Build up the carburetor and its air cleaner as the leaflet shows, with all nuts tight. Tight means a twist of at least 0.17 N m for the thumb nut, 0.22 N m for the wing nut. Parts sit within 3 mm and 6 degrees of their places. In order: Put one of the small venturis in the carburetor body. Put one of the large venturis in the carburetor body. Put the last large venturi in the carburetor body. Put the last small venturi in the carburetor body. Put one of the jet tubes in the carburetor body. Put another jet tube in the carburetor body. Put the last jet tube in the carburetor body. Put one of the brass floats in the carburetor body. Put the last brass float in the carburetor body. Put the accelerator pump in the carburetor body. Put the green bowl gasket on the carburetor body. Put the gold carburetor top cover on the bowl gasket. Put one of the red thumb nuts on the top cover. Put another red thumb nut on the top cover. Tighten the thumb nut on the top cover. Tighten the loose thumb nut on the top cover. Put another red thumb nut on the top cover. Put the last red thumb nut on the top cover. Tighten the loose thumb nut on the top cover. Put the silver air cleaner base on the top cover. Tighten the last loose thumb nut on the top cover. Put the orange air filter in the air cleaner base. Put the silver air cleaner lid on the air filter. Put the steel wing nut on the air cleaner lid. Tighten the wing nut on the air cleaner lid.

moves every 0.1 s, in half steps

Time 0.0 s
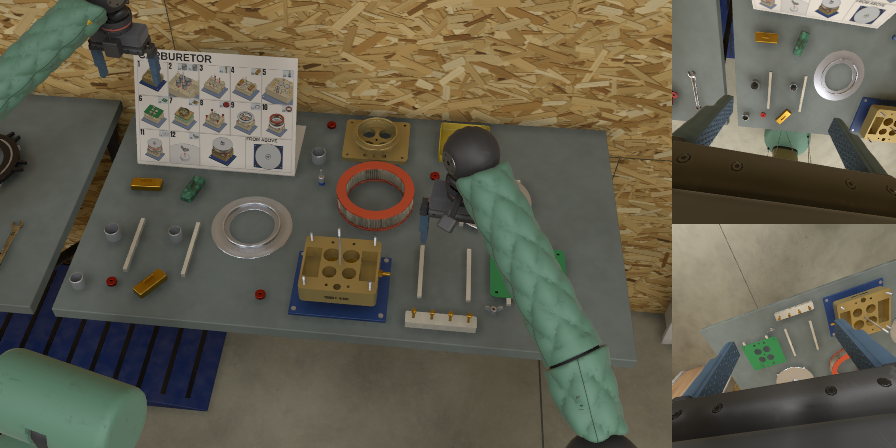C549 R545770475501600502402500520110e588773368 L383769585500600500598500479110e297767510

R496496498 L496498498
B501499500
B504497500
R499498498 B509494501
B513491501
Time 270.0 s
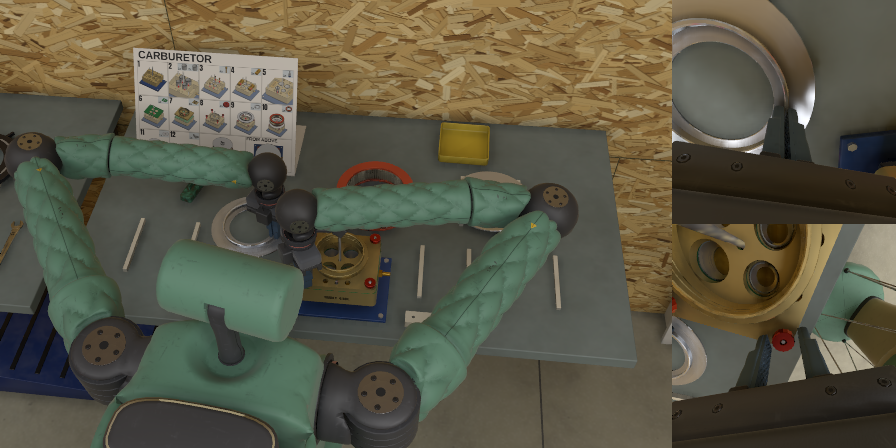C549 R474845509498600498554500416032e598800516 L453872562501600500589500455002e329798555

R502500499500382500500
R502498499502382499500e503524501
R501498497500386500500
R501496497501384502500
R501498497501386502500e505526497
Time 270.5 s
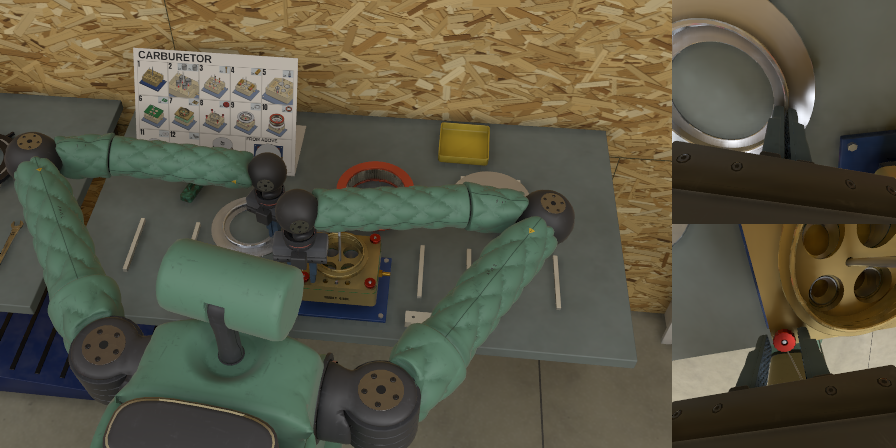C549 R476845511500600498600501505032e597806516 L453872562501600500589500455002e329798555

R502498499500384500500
R502498499500382500500
R503498498500384500500
R502498496500384500500e503522498
R501498494500384500500
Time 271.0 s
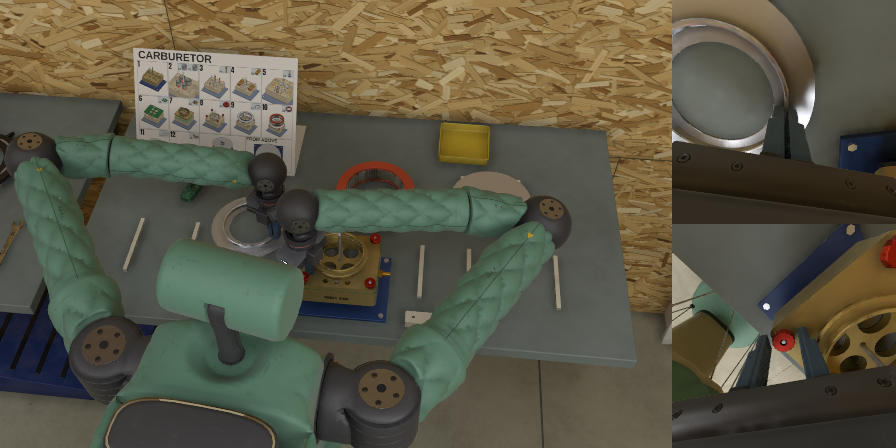C549 R475845513502600498545500589032e597810517 L453872562501600500589500455002e329798555

R499498496500390500500
R501498497501430502500
R501498497501474502500
R501498497500496500500
hold
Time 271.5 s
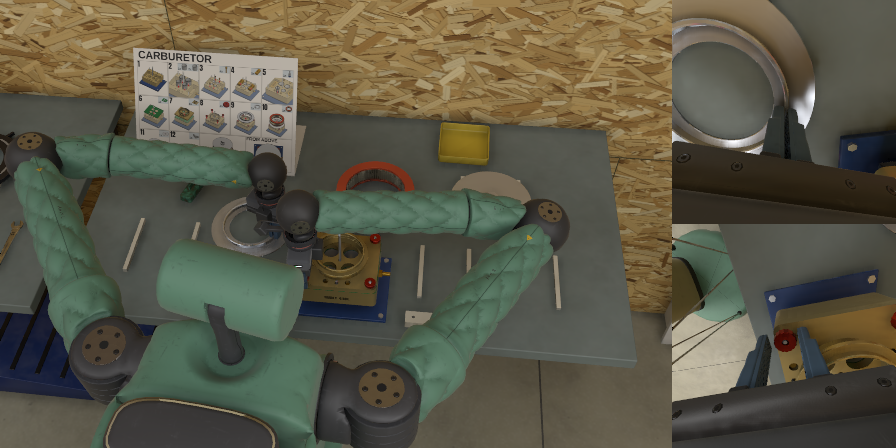C549 R474845513502600500505500600032e596813517 L453872562501600500589500455002e329798555

R501496497500500500468
hold
hold
R501498494
R501498494500508500500
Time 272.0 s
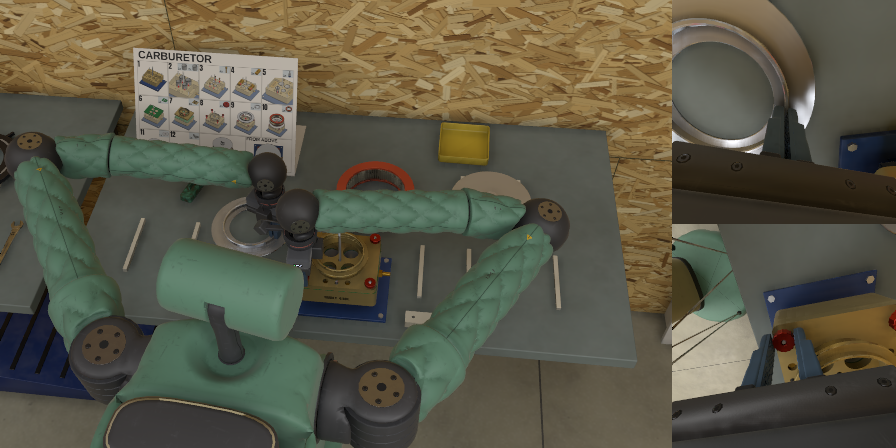C549 R474845514502600500505500600024e596813517 L453872562501600500589500455002e329798555

R501498494500548500500
R501498494500590500500e508490494
R501498494500612500500
R501498497500614500500
R501498497500618500500
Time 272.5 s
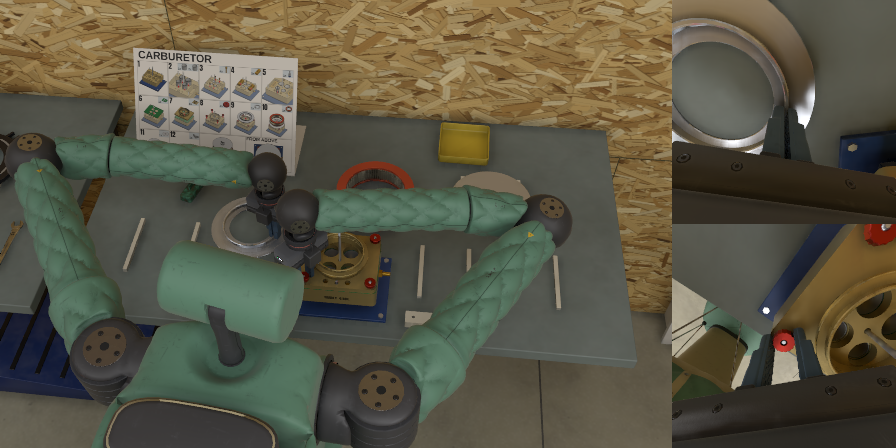C549 R476845513501600498577500564024e597810517 L453872562501600500589500455002e329798555

R501498497500618500500e510482493
R501498497500618500500
R501498497500616500500
R501498497500616500500
R501498497500616500500
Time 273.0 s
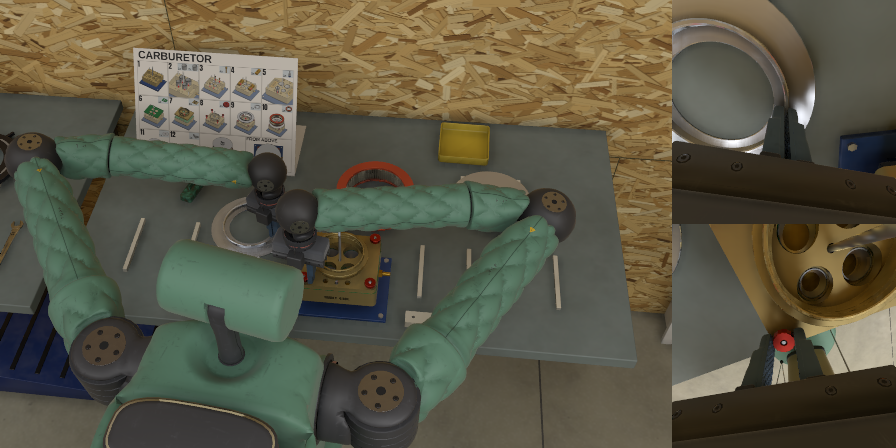C549 R475845511499600498596500474024e598804516 L453872562501600500589500455002e329798555

R502498496500616500500e506486494
R502498496500616500500
R502496496500618500500
R502496496500618500500e507480493
R502496496500614500500
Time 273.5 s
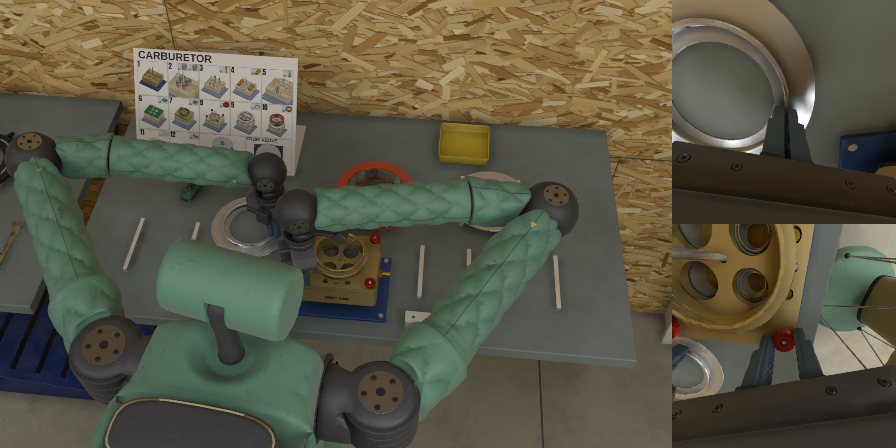C549 R473845510498600500515500401024e598799515 L453872562501600500589500455002e329798555

R501496497500616500500
R501496497500616500500
R502496496500616500500
R502496496500618500500e509478492
R502496496500616500500
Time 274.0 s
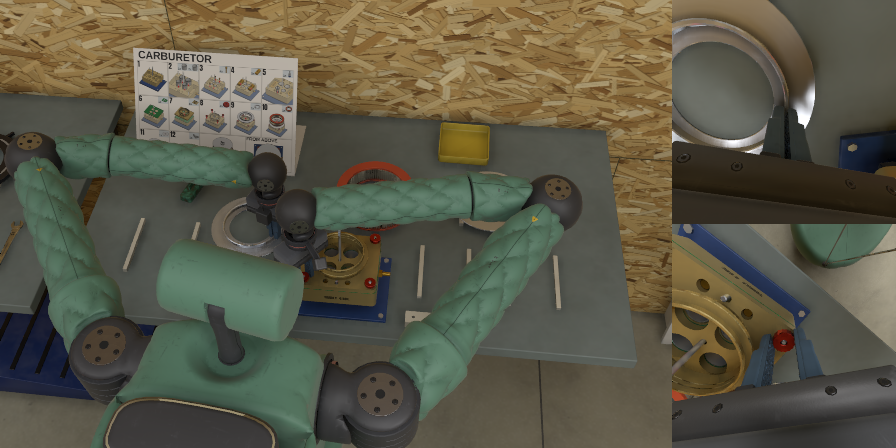C549 R472845511499600502422500437024e598793514 L453872562501600500589500455002e329798555

R502496496500616500500
R502496496500618500500
R502496496500616500500
R502496496500616500500e504478492
R501496494500614500500
